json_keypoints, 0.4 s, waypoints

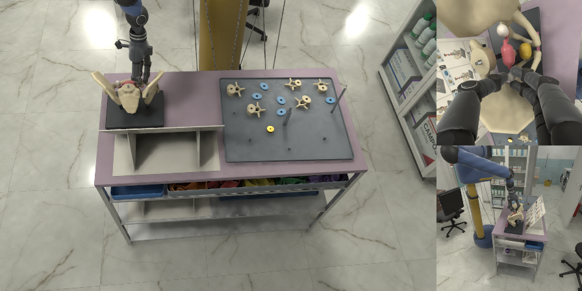R 168 -765 1059, 15 -20 -97, -59 77 -25, 3, tips 0 -14 176, 15 11 178, -15 12 177. Base. Camera 1012 -1221 2159, -34 38 -86, 67 74 6
{"arm": {"points": [149.9, -741.5, 1175.5, 174.5, -773.7, 1062.0, 161.1, -756.4, 1056.4], "thumb": [0.0, -13.5, 176.1], "index": [15.2, 11.3, 178.1], "middle": [-15.2, 11.8, 177.2]}, "base": [0.0, 0.0, 0.000]}

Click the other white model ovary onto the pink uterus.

{"arm": {"points": [149.4, -741.4, 1175.1, 179.7, -781.3, 1064.0, 154.8, -748.8, 1053.6], "thumb": [0.0, -22.4, 176.5], "index": [15.2, 22.1, 178.0], "middle": [-15.2, 22.3, 178.2]}, "base": [0.1, -0.1, 0.000]}
